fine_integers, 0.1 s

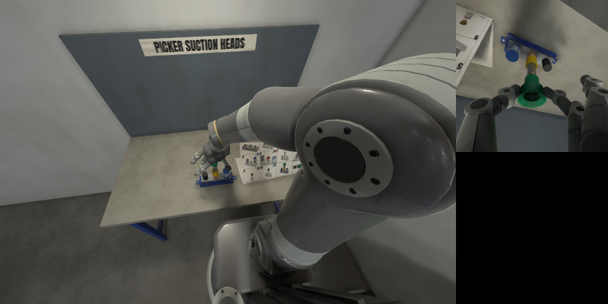R 453 163 214, 30 15 -94, -37 93 3, 40, tips 0 -33 175, 30 100 174, 0 30 177, -30 96 176. Base. Head -7 52. Camera 15 148 819, 62 -8 -78, -12 -99 0
45288,16313,21424,-5220,27601,1314,4001,0,-3329,17535,3034,10041,17392,0,3003,17737,-3034,9599,17570,0,0,0,-1213,8992

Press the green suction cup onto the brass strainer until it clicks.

45300,16325,20681,-5213,27600,1315,2528,0,-940,16735,3034,9634,17594,0,-545,16347,-3034,9549,17618,1,3,0,-1208,8993
